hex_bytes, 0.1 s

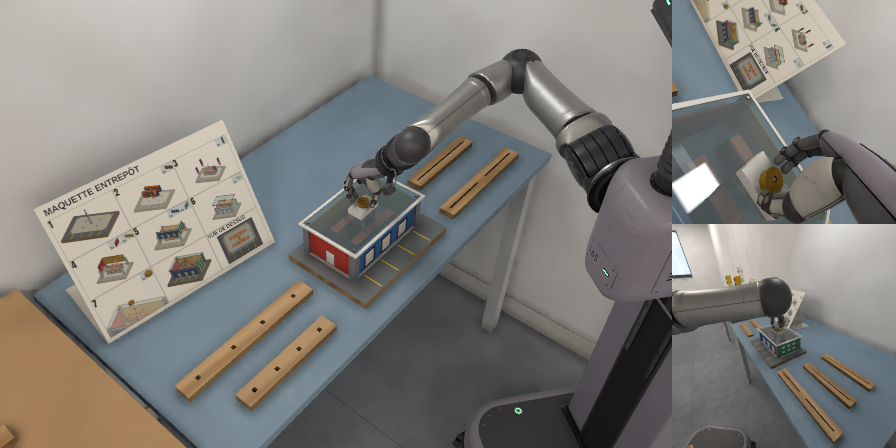R 50 941 1059, 0 100 0, -85 0 53, 31, tips 13 18 104, 20 61 105, 5 61 105, -8 34 56. Base. Camera 1809, -1 69 72, 100 1 0

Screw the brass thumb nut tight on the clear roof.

8037F980380180281DB4D80180F8008007ED8008007E8800800800800800800800
